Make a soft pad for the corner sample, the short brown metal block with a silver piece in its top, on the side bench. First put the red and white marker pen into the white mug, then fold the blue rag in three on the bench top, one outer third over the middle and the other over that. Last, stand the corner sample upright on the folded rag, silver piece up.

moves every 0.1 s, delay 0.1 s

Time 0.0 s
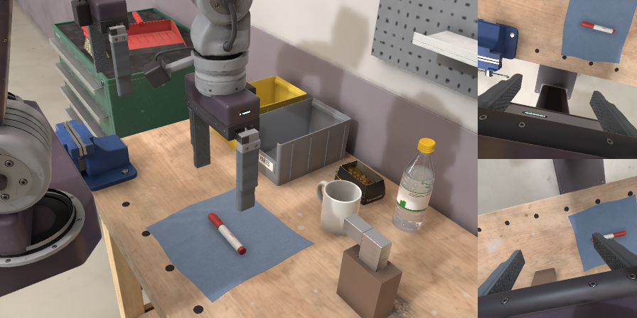C533 R494607389500600500447500585110e440510371 L443594449500600500553500415110e382509448

hold
R500501501500501500500
R500503503500503501496
R500506505500505502500
R500508506501506502493
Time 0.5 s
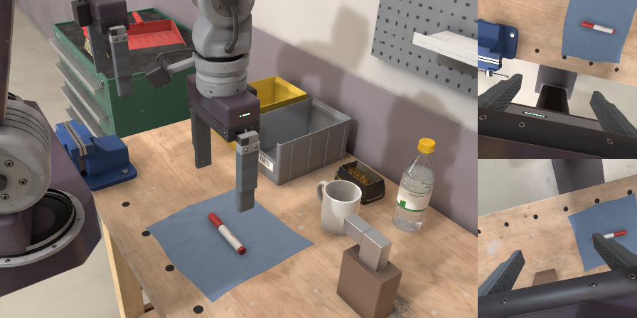C533 R494608389499600500449500586106e441510372 L443594449500600500553500415110e382509448

R500511508501508502500
R501513510501511503495
R501516512501513504500
R501518514501514504495
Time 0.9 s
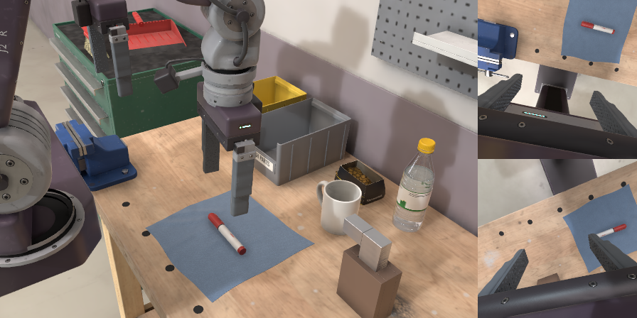C533 R494614393495600502462497592098e446511374 L443594449500600500553500415110e382509448

R502520515501515504500
R501520515501516504495
R501520515502516504500
R501519516502515505495
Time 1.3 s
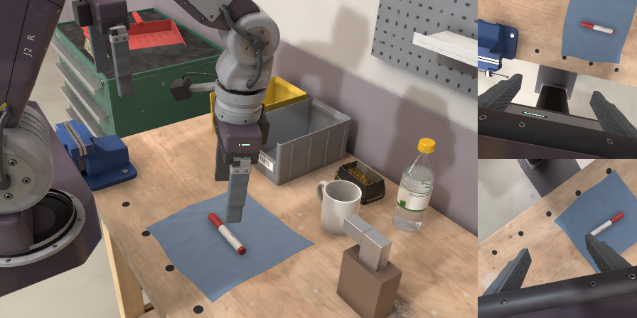C533 R495623399489599504484494599088e455515378 L443594449500600500553500415110e382509448

R502519516502515505500 L499499500
R502520515502516504495
R502520514501516504500
R501519515501516504495
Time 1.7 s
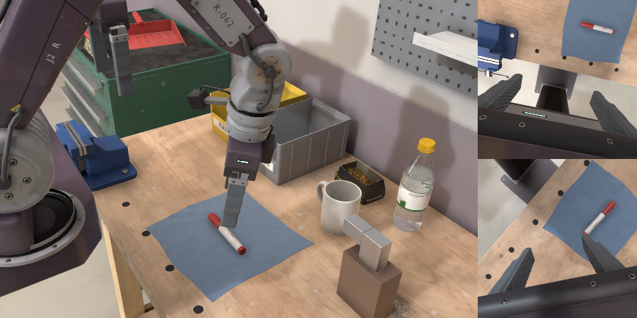C533 R496632406483598510509492599078e464519382 L443594449500600500553500415110e382509448

R502519516502516504500
R502519516502516504495
R502518516502516504500
R500518515502515505495
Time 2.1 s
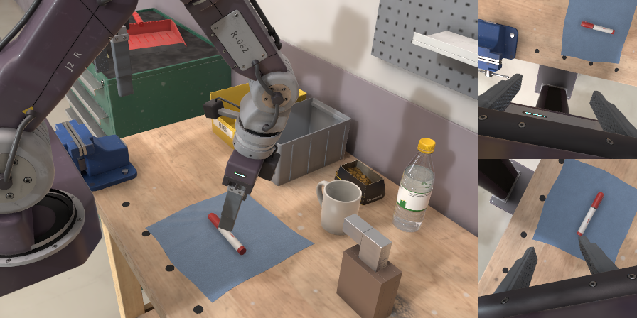C533 R497640413479597516533492594068e472525386 L443594449500600500553500415110e382509448

R500520514502515505500
R502521515501516504495
R502520515501516504500
R502519516502516504495
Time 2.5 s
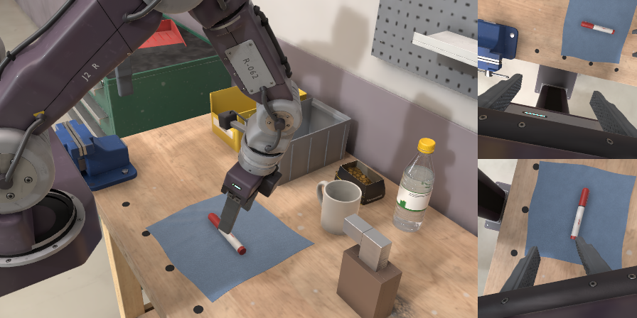C533 R498649419477595522554494584058e479532389 L443594449500600500553500415110e382509448

R502519515502516504500
R502518514502515504497
R501517513501514504500
R502516512501513503497
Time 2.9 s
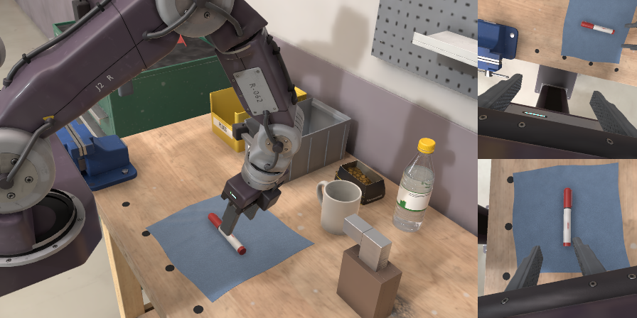C533 R499658426476592529572497569050e484540392 L443594449500600500553500415110e382509448

R502514511501511503500
R501511509501509502500
R500508507501507501500
R500505505501506501500
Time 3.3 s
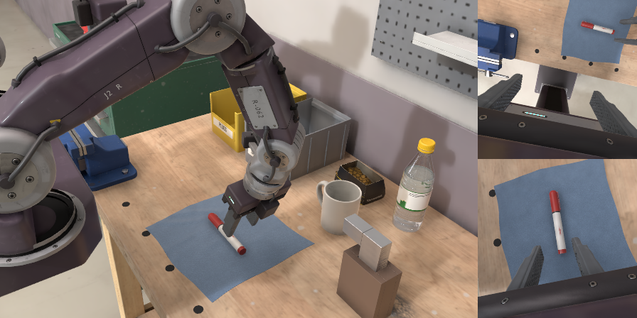C533 R500664430477591534582500557047e487546394 L443594449500600500553500415110e382509448

R500502504
hold
R499500500
hold
hold
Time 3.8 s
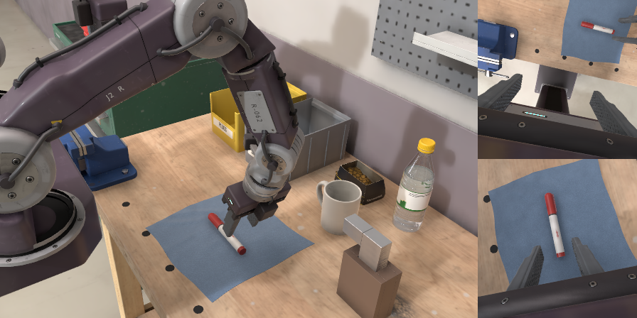C533 R500665431477591535584500554047e488547395 L443594449500600500553500415110e382509448

hold
hold
R499498500
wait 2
R498500500500500500497
R498503500500500500497
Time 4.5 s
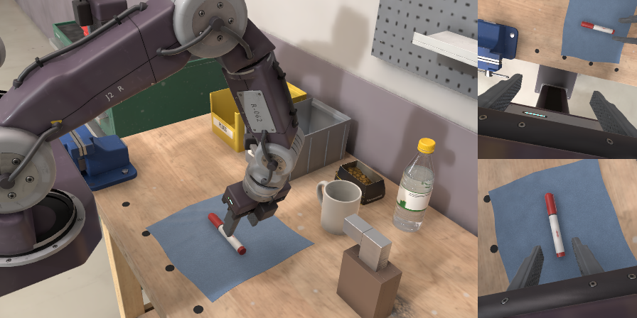C533 R500665431477591535584500554047e488547395 L443594449500600500553500415110e382509448

R498507501
R498511502
R498515503500500500497
R498516504
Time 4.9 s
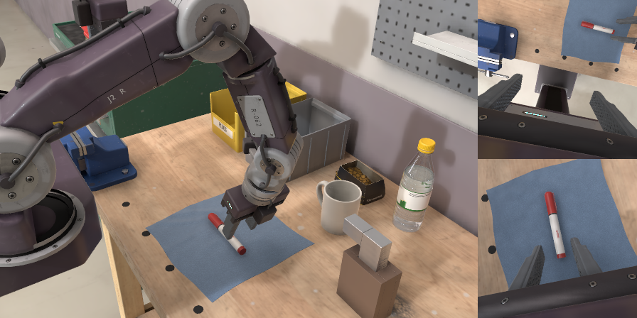C533 R500668432477591535584500554044e489550396 L443594449500600500553500415110e382509448

R498516504
R498516503
R497516503500501499497
R498513502
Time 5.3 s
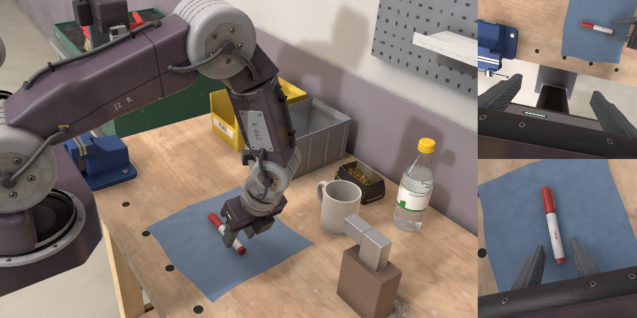C533 R499676434477591535584501554041e491556398 L443594449500600500553500415110e382509448

R499509502
R499504501501500500500
R499501500
hold
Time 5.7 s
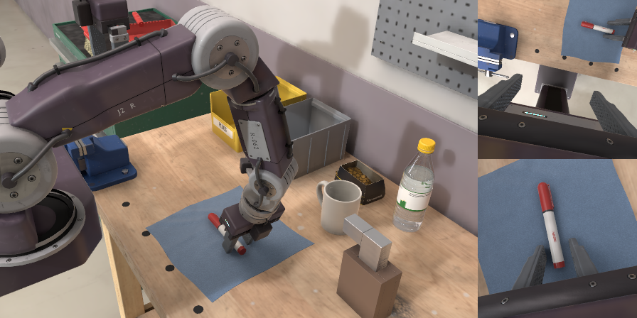C533 R499680435478591536585500553038e492560399 L443594449500600500553500415110e382509448

R499500500500500500496
hold
R499500500500500500496
R499500500500500500496
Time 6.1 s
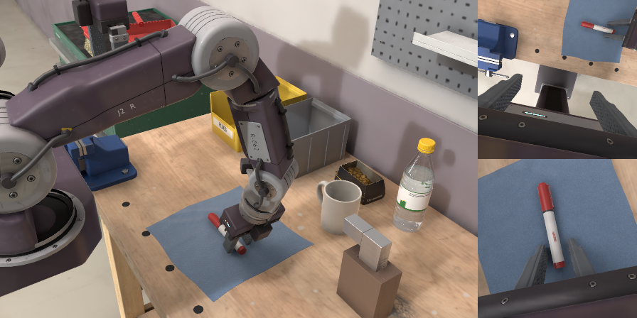C533 R499680435477591536585500553034e492560399 L443594449500600500553500415110e382509448

hold
R499500500500499500496
hold
R499500500500500500496
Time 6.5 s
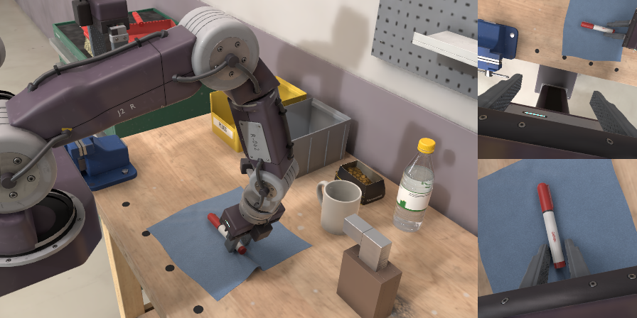C533 R499680435477590536584500554026e492560399 L443594449500600500553500415110e382509448

hold
R499500499500500500496
hold
R499500500500500500496
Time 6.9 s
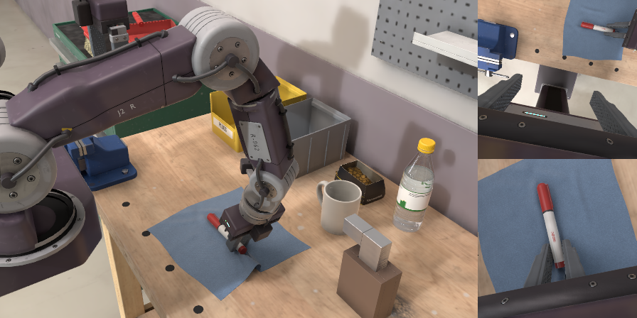C533 R499680434477590536584500554018e492560399 L443594449500600500553500415110e382509448

hold
R500500500500500499496
hold
R499501500499500500496
